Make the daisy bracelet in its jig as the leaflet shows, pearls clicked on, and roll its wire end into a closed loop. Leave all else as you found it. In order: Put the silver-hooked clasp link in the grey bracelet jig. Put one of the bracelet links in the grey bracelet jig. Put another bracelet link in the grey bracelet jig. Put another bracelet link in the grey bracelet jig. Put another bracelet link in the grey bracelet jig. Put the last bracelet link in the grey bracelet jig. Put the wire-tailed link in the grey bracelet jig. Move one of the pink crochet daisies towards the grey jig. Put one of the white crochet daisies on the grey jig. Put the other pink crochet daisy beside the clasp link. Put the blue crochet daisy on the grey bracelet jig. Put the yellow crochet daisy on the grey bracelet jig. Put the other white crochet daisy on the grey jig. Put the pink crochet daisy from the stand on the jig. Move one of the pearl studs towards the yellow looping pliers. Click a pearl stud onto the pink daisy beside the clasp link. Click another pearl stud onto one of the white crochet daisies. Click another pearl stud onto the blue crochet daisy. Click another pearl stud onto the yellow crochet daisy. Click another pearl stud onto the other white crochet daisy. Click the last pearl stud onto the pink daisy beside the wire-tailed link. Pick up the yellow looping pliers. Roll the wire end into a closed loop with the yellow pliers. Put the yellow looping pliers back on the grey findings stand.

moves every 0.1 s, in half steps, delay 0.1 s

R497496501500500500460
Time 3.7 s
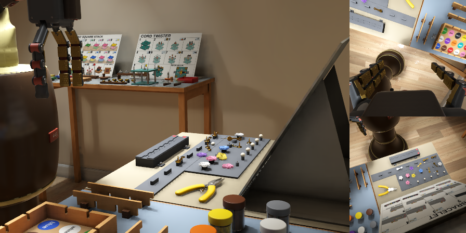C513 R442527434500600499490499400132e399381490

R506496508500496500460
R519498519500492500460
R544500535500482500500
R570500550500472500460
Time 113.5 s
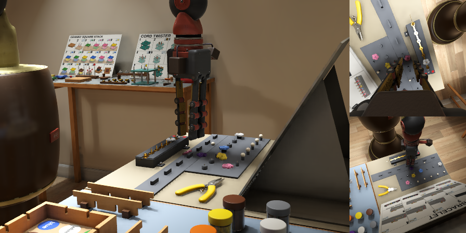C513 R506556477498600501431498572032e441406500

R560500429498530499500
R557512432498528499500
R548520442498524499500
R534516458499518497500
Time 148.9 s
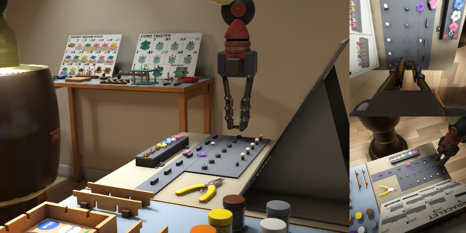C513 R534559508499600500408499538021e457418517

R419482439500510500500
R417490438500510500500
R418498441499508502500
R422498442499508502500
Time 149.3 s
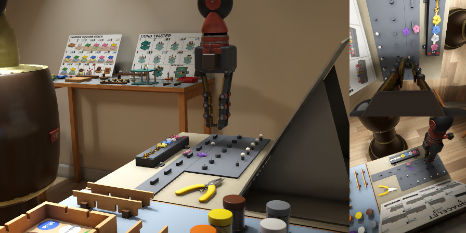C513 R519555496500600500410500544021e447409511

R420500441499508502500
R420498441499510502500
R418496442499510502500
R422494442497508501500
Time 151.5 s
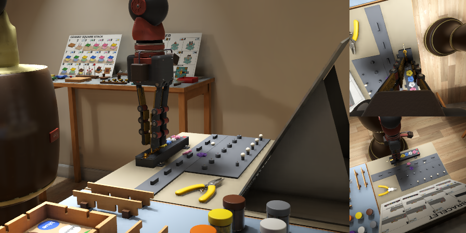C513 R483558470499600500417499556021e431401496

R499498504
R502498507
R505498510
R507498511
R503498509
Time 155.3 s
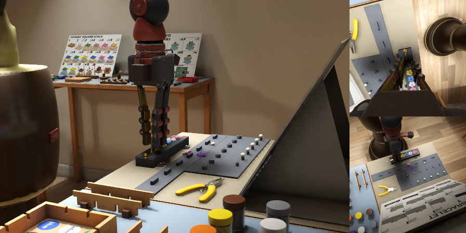C513 R484559471499600500417499556021e431402496

hold
R501500504
R499502502
R497504501
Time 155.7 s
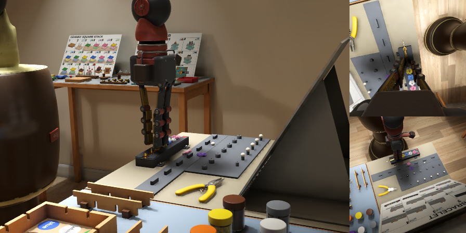C513 R484559472499600500417499556021e432402497

R498506499
R498508499
R498508499
R499504502
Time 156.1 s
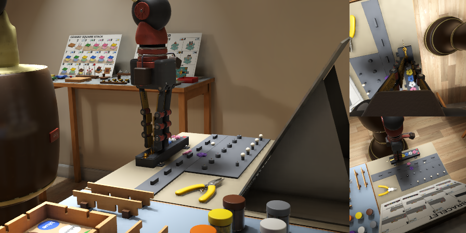C513 R484561472499600500417499556021e433403496

R499502502
hold
hold
R497498501500500500514
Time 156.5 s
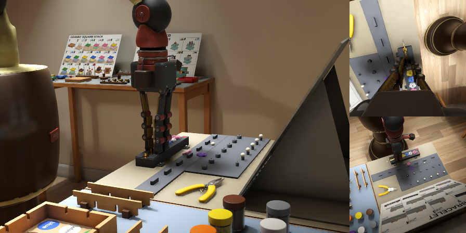C513 R485562472499600500417499556021e433404496

R497498501500500500507
hold
hold
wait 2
R500498500
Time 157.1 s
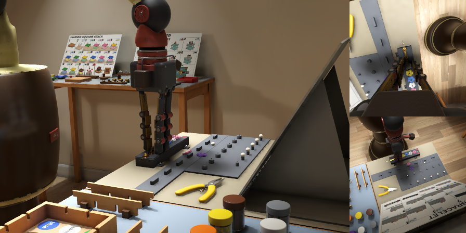C513 R484562472499600500417499556027e433404496

R500488500
R500476500
R501474503498494499500
R505482504498482499500
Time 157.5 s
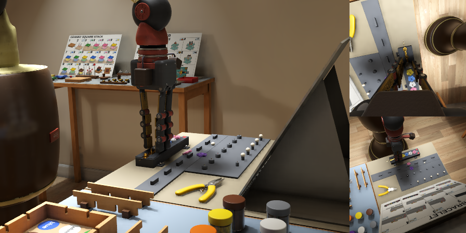C513 R485560472499600500417499556028e432403497

R513488506500462500500
R521484507500444500500
R524482510500432500500
R523484514500430500500
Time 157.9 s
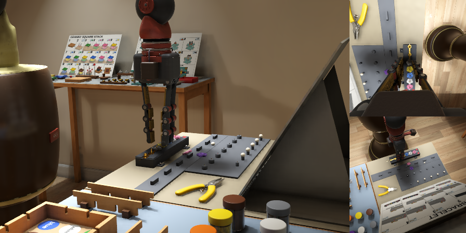C513 R487557473499600499406499534028e432402498

R521492513500430500500
R522496511500430500500
R522498511502430501500
R522498511502430501500
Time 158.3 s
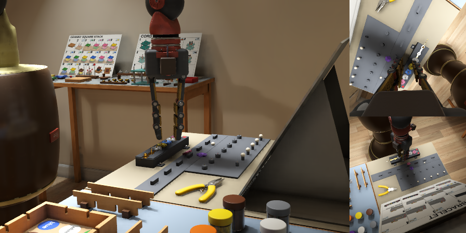C513 R491556475499600499400499490028e434402500

R522504509501430498500
R520510509501430498500
R518514508500434500500
R518514508500438500500
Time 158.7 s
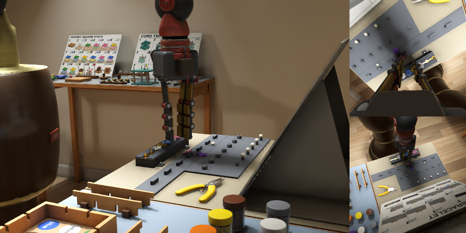C513 R496557477500600499421499438028e437404500

R514510509501452498500
R508504507501468498500
R503504503498484499500
R501508503498494499500
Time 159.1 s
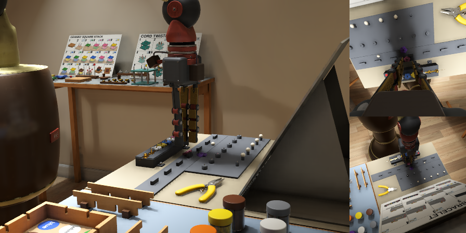C513 R499560478500600499448499415028e440407500

R499508502
R497504501
hold
hold
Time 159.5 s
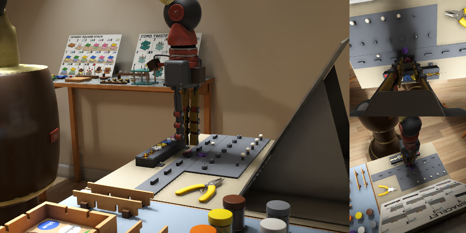C513 R500562478500600499450499413028e441408500

hold
R497506501
R498516499
R498520499
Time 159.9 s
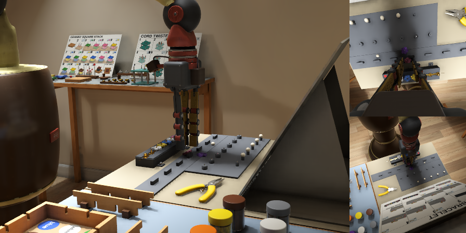C513 R499563478500600499450499413028e442408500

R498516499
R498508499
R497504501
hold
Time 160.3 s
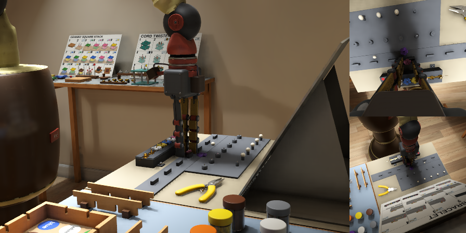C513 R499566478500600499450499413028e443411499

hold
R500500500500500500490
hold
hold
R499500502500500500500
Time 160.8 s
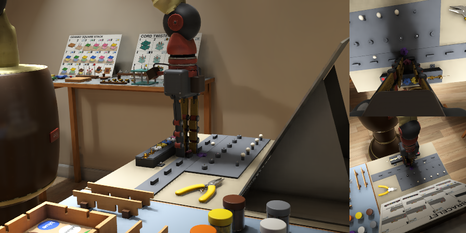C513 R499566478500600499450499413027e443411499

hold
hold
R496498501500500500494
R495498503
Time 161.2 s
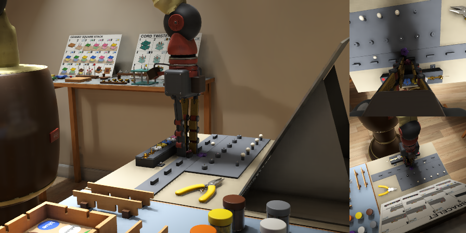C513 R500566478500600499450499413022e443411499

R496496505
R495496509
R494498511
R495498509
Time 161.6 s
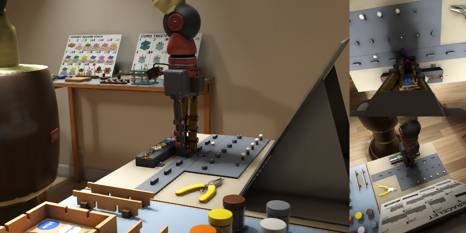C513 R499566479500600499450499413021e443411500

R496498505500500500514
R497498503500500500506
hold
hold
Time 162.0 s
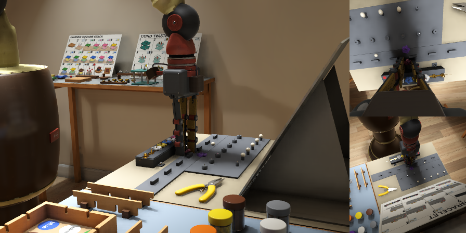C513 R499566480500600499450499413021e443411500

hold
hold
hold
hold
R500500500
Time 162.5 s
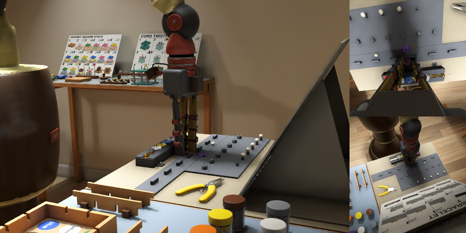C513 R499566480500600499450499413027e443411500

R500500500500500500490
R500500500500500500490
R500500500500500500476
hold
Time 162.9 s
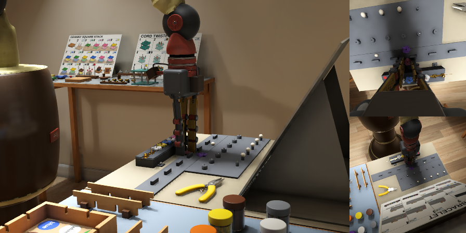C513 R499566480500600499450499413022e443411500

hold
hold
R498498499
R499484497
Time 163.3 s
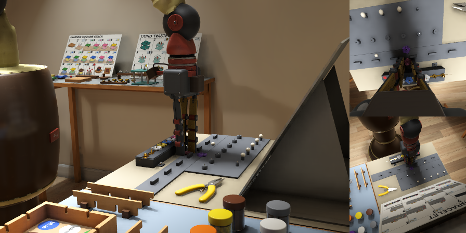C513 R499566480500600499450499413021e443411500

R499472497500498500500
R495470496500490500500
R487478494500478500500
R480474490500458500500
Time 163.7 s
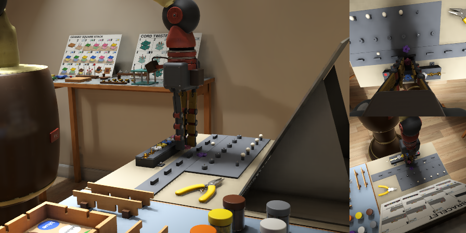C513 R498562479500600499454499411021e441408501

R475462486500440500500
R474462483500432500500
R471474485499432502500
R471488485499432502500
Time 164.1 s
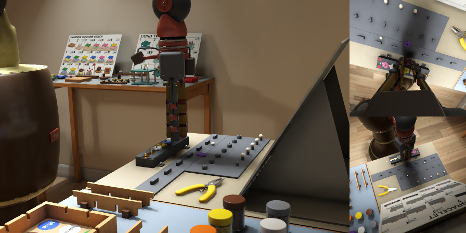C513 R494556476501600499494499400021e436403500

R474496483500432500500
R474498483500432500500
R472498483500432500500
R472498483500432500500
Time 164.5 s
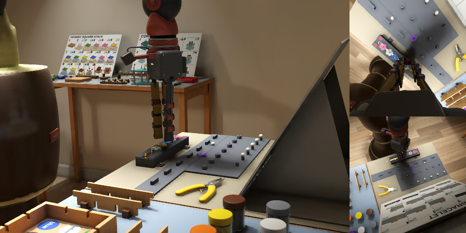C513 R489556472501600500542499409021e433402498

R472502483500432500500
R476504484498436499500
R476504488498442499500
R482502492500458500500
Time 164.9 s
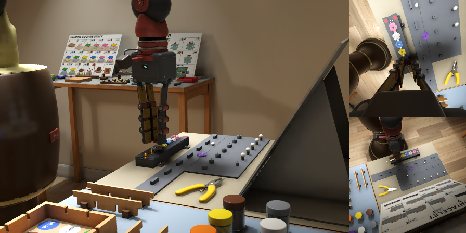C513 R484557468501600500575499434021e431401496

R487500494500474500500
R495500496499488502500
R498502499
R499502502
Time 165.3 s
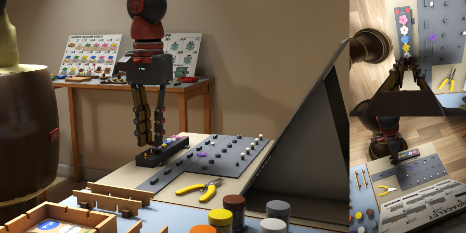C513 R482558466500600500588500453021e430401495

R497502501
R497498501501500498500
hold
hold
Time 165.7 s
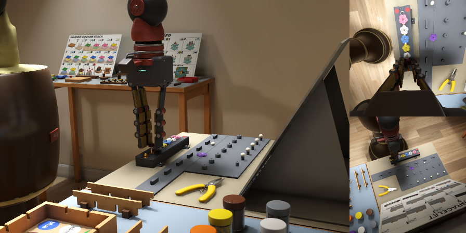C513 R482559466501600500588500452021e431402495

hold
hold
R497498497
R494498494
R492498491
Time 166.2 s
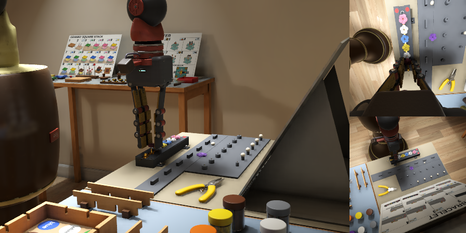C513 R482559466501600500588500453021e431402495

R494498494
R495500496
hold
R497500501
